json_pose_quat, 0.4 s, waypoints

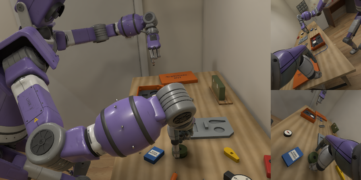R 488 -416 25, 0 0 -100, 50 87 0, 33, tips 15 14 124, 15 80 125, 6 44 74, -10 40 66. L 585 190 92, 0 0 -100, 15 99 0, 22, tips 16 -21 125, 15 -72 126, 7 -43 74, -10 -40 66. Base. Camera 307 -918 451, 14 90 -41, 97 -20 -11
{"right": {"position": [0.488, -0.416, 0.025], "rotation": [0.001, -0.258, -0.966, 0.001], "gripper": 0.033, "thumb": [0.015, 0.014, 0.124], "index": [0.015, 0.080, 0.125], "middle": [0.006, 0.044, 0.074], "ring": [-0.010, 0.040, 0.066]}, "left": {"position": [0.585, 0.190, 0.092], "rotation": [0.000, -0.077, -0.997, 0.002], "gripper": 0.022, "thumb": [0.016, -0.021, 0.125], "index": [0.015, -0.072, 0.126], "middle": [0.007, -0.043, 0.074], "ring": [-0.010, -0.040, 0.066]}, "base": [0.000, 0.000, 0.000]}

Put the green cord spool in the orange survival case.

{"right": {"position": [0.488, -0.417, 0.021], "gripper": 0.038, "thumb": [0.015, 0.013, 0.124], "index": [0.015, 0.081, 0.125]}, "left": {"thumb": [0.015, -0.021, 0.125], "index": [0.015, -0.071, 0.126]}}
